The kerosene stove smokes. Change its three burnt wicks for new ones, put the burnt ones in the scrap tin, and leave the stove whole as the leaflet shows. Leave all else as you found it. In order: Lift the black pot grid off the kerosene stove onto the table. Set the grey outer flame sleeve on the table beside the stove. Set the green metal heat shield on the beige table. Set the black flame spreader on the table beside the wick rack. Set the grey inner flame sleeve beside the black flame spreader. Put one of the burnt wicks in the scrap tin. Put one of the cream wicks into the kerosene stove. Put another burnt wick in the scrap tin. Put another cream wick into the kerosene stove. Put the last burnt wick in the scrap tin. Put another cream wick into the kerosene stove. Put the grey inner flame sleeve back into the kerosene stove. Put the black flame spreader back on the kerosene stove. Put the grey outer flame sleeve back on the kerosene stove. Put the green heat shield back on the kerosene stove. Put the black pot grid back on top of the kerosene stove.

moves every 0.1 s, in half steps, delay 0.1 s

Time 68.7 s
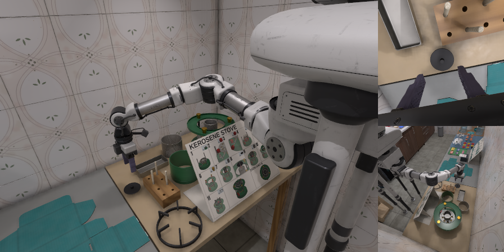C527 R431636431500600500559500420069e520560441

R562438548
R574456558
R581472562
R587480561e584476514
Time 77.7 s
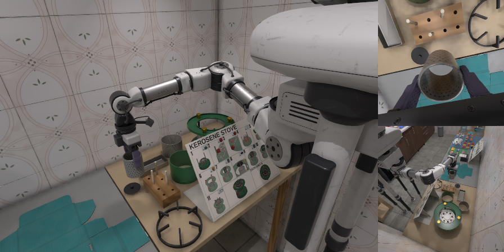C527 R442620411500600500559500420069e527550442

R501584496
R501586496
R500586497
R500574500
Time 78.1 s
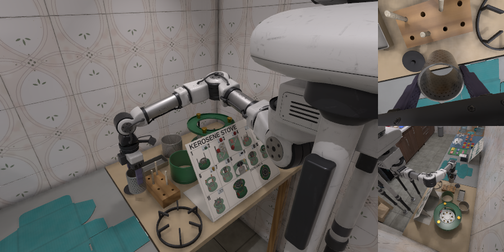C527 R442639410500600500559500420069e524559443

R500554503
R500528503
R500508500
hold
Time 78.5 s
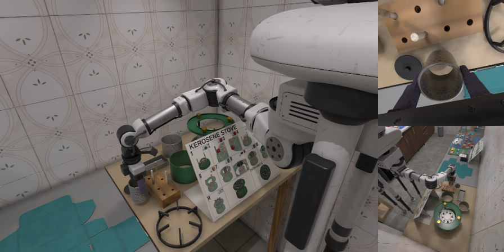C527 R442649411500600500559500420069e523566443

hold
R500506500
R500512500
R500520500
R500524500
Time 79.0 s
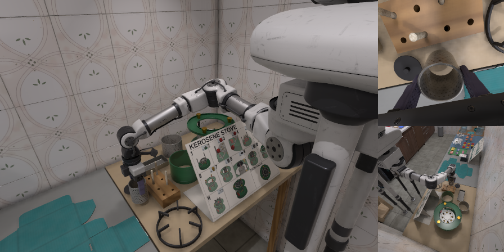C527 R442651411500600500559500420069e522566443

R500522500
R500516500
hold
hold
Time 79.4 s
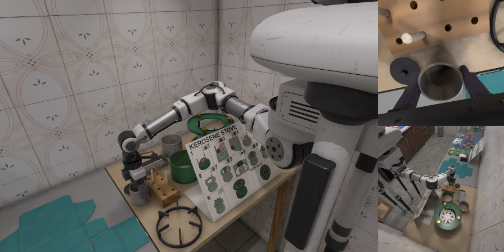C527 R442655411500600500559500420069e522569443

hold
R500500500500500500517
hold
hold
hold
